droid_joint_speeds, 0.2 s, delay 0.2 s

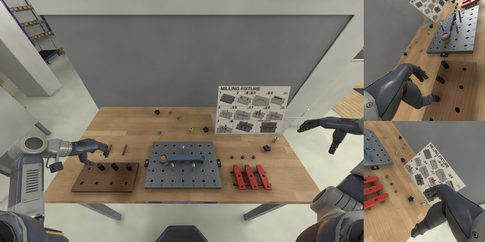R joints 63 57 -10 71 49 -112 -57, 430 -540 1094, 0 0 -100, 90 43 0, 96, tips 15 -12 123, 21 106 124, 4 106 125, -13 107 122, -28 104 102. L joints 83 38 -55 92 67 -94 -55, 414 380 974, -1 -2 -100, -73 68 -1, 44, tips 15 -17 124, 24 -76 126, 7 -77 125, -10 -41 66, -21 -39 59. Torso joints 668. Base. Head 0 46. Camera 114 -1 1531, 70 0 -72, 0 -100 0

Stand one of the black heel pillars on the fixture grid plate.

[0.00, 0.00, 0.00, 0.00, 0.00, 0.00, 0.00, 0.00, 0.000, 0.000, 0.000, 0.000, 0.000, 0.000, 0.000, 0.000, 0.000, 0.000, 0.000, 0.000, 0.000, 0.000, 0.000, -0.02, 0.02, -0.01, -0.06, -0.01, 0.01, -0.07, 0.54, 0.000, 0.000, 0.000, 0.000, 0.000, 0.000, 0.000, 0.000, 0.000, 0.000, 0.000, 0.000, 0.000, 0.000, 0.000, 0.000, 0.000, 0.000, 0.00, 0.00, 0.00]
